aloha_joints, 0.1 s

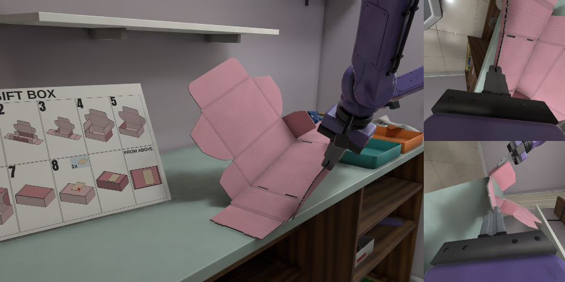R joints 123 58 31 88 38 -83 -2, 514 -231 956, -1 97 -26, 0 26 97, 2. L joints 158 22 30 139 -89 -21 25, 414 78 924, 42 -31 -85, 91 16 39, 2. Torso joints 680. Base. Camera 50 878 1166, 64 -73 -23, -75 -67 2
[2.751, 0.390, 0.523, 2.428, -1.560, -0.375, 0.442, 0.02, 2.139, 1.017, 0.533, 1.533, 0.655, -1.451, -0.029, 0.02, 0.680, 0.000, 0.000, 0.000]

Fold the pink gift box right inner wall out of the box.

[2.743, 0.484, 0.508, 2.448, -1.614, -0.378, 0.443, 0.00, 2.049, 1.029, 0.583, 1.509, 0.747, -1.497, -0.080, 0.00, 0.680, 0.000, 0.000, 0.000]
